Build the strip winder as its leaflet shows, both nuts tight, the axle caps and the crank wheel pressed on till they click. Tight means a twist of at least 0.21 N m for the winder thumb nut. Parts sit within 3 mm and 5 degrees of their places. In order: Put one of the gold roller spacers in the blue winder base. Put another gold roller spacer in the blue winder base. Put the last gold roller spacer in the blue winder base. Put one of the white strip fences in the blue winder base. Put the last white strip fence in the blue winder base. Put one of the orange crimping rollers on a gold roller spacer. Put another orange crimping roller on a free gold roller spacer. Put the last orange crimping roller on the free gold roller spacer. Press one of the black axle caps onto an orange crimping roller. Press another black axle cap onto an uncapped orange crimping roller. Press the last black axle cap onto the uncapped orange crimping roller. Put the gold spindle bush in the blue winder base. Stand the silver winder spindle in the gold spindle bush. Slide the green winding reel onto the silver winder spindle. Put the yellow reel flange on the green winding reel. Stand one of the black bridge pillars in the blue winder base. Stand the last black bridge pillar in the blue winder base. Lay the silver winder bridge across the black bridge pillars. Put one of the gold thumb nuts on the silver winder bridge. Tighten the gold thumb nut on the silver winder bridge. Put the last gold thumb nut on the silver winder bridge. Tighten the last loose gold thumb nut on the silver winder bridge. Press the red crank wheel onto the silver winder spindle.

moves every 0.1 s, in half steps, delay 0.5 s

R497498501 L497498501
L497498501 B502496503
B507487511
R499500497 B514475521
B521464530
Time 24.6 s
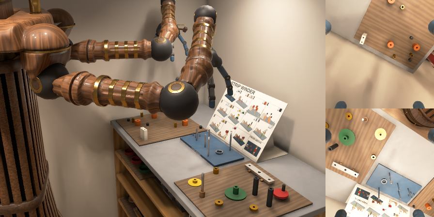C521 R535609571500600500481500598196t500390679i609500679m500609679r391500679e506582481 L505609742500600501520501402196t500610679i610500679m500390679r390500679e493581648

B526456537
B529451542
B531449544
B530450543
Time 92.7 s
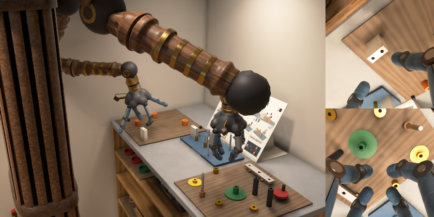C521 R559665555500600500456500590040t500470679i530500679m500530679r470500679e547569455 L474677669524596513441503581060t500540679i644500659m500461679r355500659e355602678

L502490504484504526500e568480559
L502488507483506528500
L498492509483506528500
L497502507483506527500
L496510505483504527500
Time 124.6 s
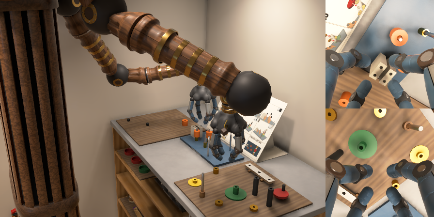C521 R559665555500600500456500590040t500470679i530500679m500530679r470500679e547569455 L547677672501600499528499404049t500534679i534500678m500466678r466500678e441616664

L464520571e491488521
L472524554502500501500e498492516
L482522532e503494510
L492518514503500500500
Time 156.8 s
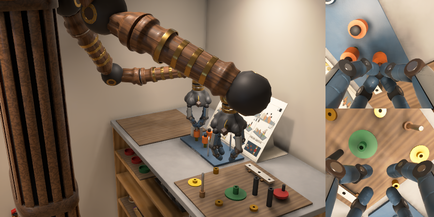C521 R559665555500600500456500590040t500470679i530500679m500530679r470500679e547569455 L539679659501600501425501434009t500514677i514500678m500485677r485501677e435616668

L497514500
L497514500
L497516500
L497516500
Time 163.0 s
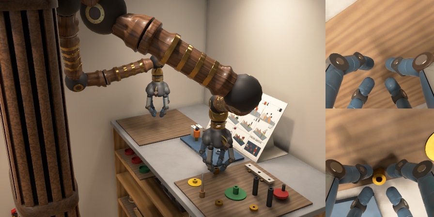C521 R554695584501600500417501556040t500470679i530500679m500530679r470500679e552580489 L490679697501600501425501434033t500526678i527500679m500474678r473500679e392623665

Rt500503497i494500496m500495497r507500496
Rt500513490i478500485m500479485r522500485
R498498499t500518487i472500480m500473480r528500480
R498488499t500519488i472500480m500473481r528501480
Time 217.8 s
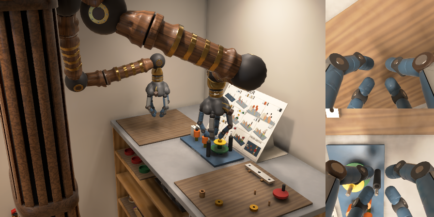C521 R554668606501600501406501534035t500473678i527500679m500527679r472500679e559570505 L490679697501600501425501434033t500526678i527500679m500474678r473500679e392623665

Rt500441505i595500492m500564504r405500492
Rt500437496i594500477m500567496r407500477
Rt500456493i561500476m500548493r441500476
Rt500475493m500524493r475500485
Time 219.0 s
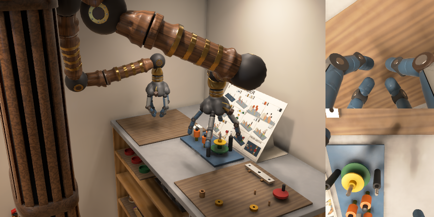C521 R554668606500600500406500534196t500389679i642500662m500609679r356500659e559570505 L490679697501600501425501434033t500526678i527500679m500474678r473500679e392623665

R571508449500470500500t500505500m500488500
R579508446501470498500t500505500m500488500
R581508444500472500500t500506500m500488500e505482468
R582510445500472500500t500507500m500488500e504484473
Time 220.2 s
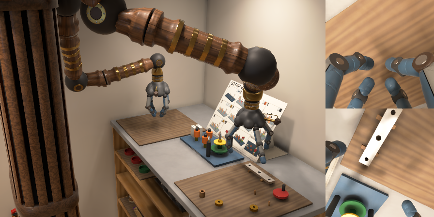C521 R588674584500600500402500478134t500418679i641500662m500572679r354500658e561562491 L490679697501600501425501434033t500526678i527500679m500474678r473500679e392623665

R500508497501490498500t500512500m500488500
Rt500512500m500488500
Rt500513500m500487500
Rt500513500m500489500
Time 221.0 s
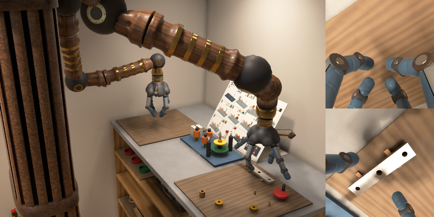C521 R598689578500600501414500449085t500441679i641500662m500545679r354500658e559568494 L490679697501600501425501434033t500526678i527500679m500474678r473500679e392623665

Rt500503500i505500496m500499500r500500499
Rr499500499
Rt500502501m500506502
Rt500503499i503500497m500497499r500500501
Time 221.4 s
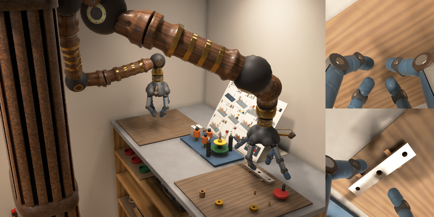C521 R598689578500600501414500449055t500460679i641500662m500534679r354500658e559568493 L490679697501600501425501434033t500526678i527500679m500474678r473500679e392623665

Rt500502500i503500497m500501500r500500501
R497506500
R497514500
R497524500
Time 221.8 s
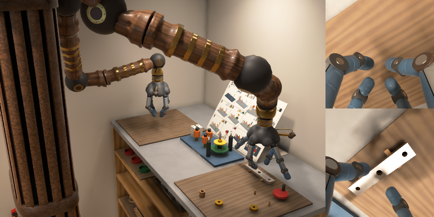C521 R598689578500600501414500449046t500465679i643500661m500530678r355500658e559568493 L490679697501600501425501434033t500526678i527500679m500474678r473500679e392623665

R498532499r499500499e494516523
R496532499
R498524499t500503500i503500497m500498500
R497514498t500509500m500492500
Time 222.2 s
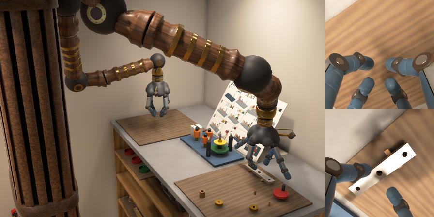C521 R598689578500600501414500449044t500467679i643500660m500531678r354500658e559569494 L490679697501600501425501434033t500526678i527500679m500474678r473500679e392623665

R498506496t500507500m500494500
R497502498t500507497i502500498m500489496r500500499
R498500499t500502500i503500497m500498500r498500498
Rt500499501m500497501r498500498
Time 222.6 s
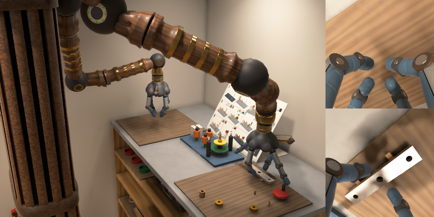C521 R598696578500600501414500449045t500467679i643500660m500532679r355500659e557572497 L490679697501600501425501434033t500526678i527500679m500474678r473500679e392623665

Rt500505498i503500497m500493497r497500497
Rt500517491i500501500m500477487r501500501
R498496499t500525485i496500503m500466477r505500504
R498486499t500523487i494500505m500469480r507500506
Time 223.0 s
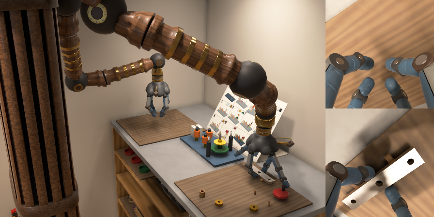C521 R598698578500600501414500449030t500475678i642500661m500525678r356500660e557573497 L490679697501600501425501434033t500526678i527500679m500474678r473500679e392623665

R498472499i493500505r508500506
R497456500498506499500t500521488i496500503m500470481r508500506
R495446503498514499500t500520488i496500502m499471481r507500504
R488448516500524500500i496500502m499471482
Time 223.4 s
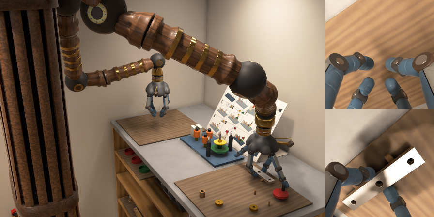C521 R598698578500600501414500449025t500477678i641500662m500522677r359500662e557573497 L490679697501600501425501434033t500526678i527500679m500474678r473500679e392623665

R478456524502532501500i497500502m499472482r503500502e510484510
R473462534502536501500i493500504r507500504
R468466541499536502500m500472483
R464472545499536502500i496500502r503500502
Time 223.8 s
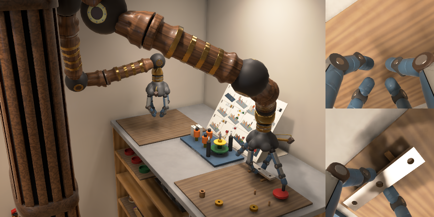C521 R598693578501600500413501451024t500478678i632500669m500521677r367500668e558570495 L490679697501600501425501434033t500526678i527500679m500474678r473500679e392623665

R465474544500536500500t500519489i497500502r503500501
R464476545500536500500i497500502e501500534
R463480547500536500500i497500501m499473483r501500500e502500540
R464480548500536500500i499500500r503500501
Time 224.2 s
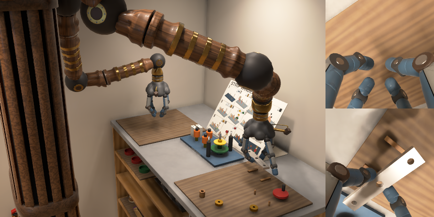C521 R595683583501600501404501472024t500478678i628500672m500521677r373500672e560566495 L490679697501600501425501434033t500526678i527500679m500474678r473500679e392623665

R463480547502534501500
R462480544502534501500i497500501r504500502
R464482545500536500500
R464480545500536500500e497502546
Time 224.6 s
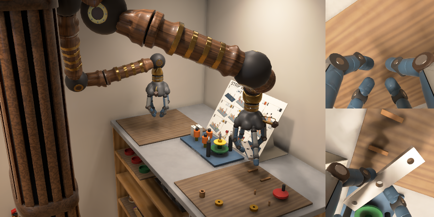C521 R587678593501600500400501499024t500478678i622500675m500521677r379500675e560566500 L490679697501600501425501434033t500526678i527500679m500474678r473500679e392623665

R463480547500536500500i497500501r502500500
R464482545500536500500
R465486544500536500500
R469486539500536500500
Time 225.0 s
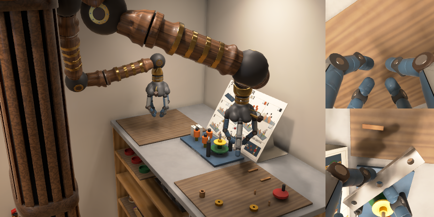C521 R580674603500600500403500523024t500478678i620500675m500521677r382500676e560567507 L490679697501600501425501434033t500526678i527500679m500474678r473500679e392623665

R472490532500536500500
R478494528503536500500e492508529
R483498522503534500500e493506525
R487502513500532500500
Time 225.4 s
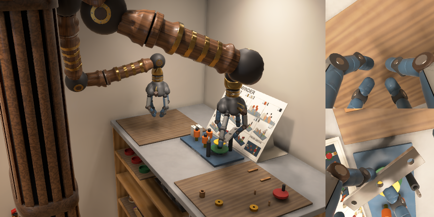C521 R572670614500600500415501553024t500478678i616500677m500521677r385500677e559568515 L490679697501600501425501434033t500526678i527500679m500474678r473500679e392623665

R492504507500526500500
R496502502501514498500
hold
hold
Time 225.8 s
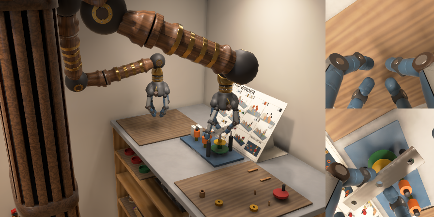C521 R566668623500600500433501574024t500478678i615500677m500521677r385500677e557570522 L490679697501600501425501434033t500526678i527500679m500474678r473500679e392623665

R498498496502500501500
hold
R497504498500504500500
R495510496499506502500
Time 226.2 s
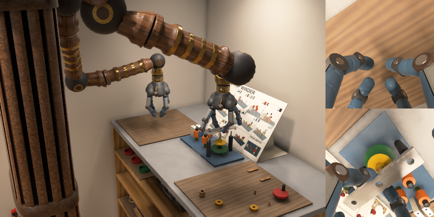C521 R564669625501600500448501586024t500478678i615500677m500521677r385500677e555572524 L490679697501600501425501434033t500526678i527500679m500474678r473500679e392623665

R498514496m500474484
R501514496
R498514496
R497514498
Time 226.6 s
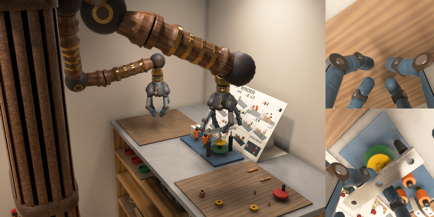C521 R564670625500600500449500586024t500478678i615500677m500521677r385500677e555572524 L490679697501600501425501434033t500526678i527500679m500474678r473500679e392623665

R498512499
R500508497
R500502497501502498500
hold
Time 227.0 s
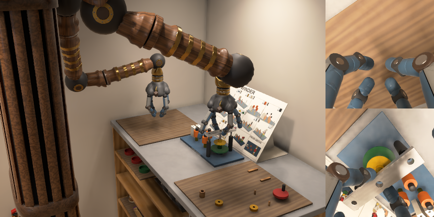C521 R564673625500600499451500587024t500478678i615500677m500521677r385500677e554574525 L490679697501600501425501434033t500526678i527500679m500474678r473500679e392623665

hold
R498504496
R498510496
R498514496
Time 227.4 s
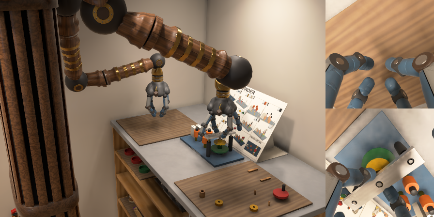C521 R564676625500600499451500587024t500478678i615500677m500521677r385500677e553576525 L490679697501600501425501434033t500526678i527500679m500474678r473500679e392623665

R500516497t500514492m500480489
R498512499t500505498m500493497
R497508498t500499500m500501500
R498504496t500499500m500501500
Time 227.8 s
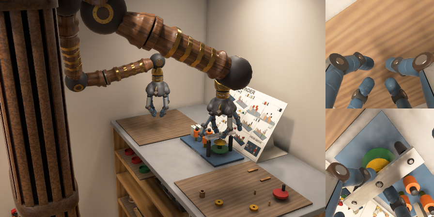C521 R564676625500600500452500588024t500478678i615500677m500521677r385500677e553576525 L490679697501600501425501434033t500526678i527500679m500474678r473500679e392623665

Rt500498499m500501499
Rt500498500m500502500
R500496497t500494500i509500496m500506500r491500496
R500488497t500493501i517500491m500509501r480500490e505490507
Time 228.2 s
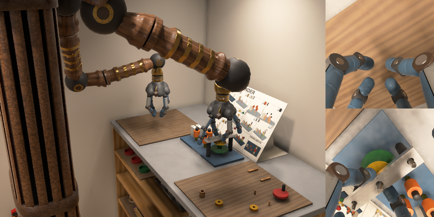C521 R564680625500600500452500588025t500478678i615500677m500522678r385500677e552578526 L490679697501600501425501434033t500526678i527500679m500474678r473500679e392623665

R500478497t500494501i517500491m500507501r482500490
R500464497i516500489r484500489
R501452493i515500489r487500490
R500456477t500499500i512500491r489500492
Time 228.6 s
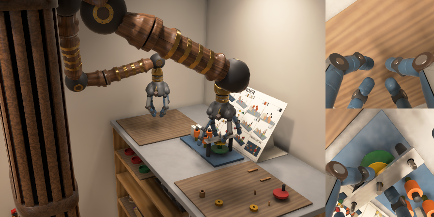C521 R564681625500600500452500588030t500475678i615500677m500524678r385500677e552578526 L490679697501600501425501434033t500526678i527500679m500474678r473500679e392623665

R501470460i508500494r493500495
R504484450e511490458
R504492450
R503496461r499500499
